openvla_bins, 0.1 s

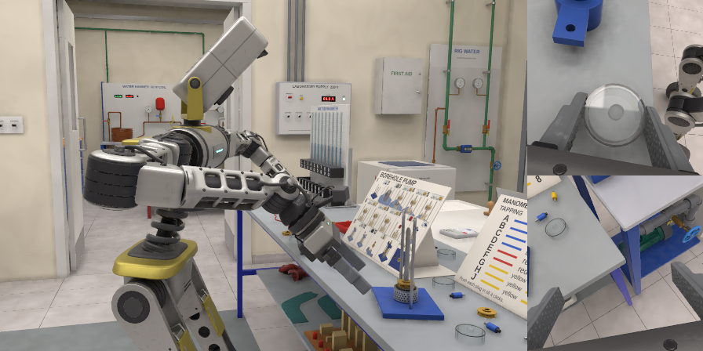R 175 179 850, 71 70 0, -13 13 -98, 110. L 162 252 1570, 9 79 -61, -99 2 -13, 57. Base. Camera 476, 1 -99 -13

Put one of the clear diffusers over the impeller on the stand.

128 128 128 128 128 128 255 128 122 127 128 128 128 108 128 128 128
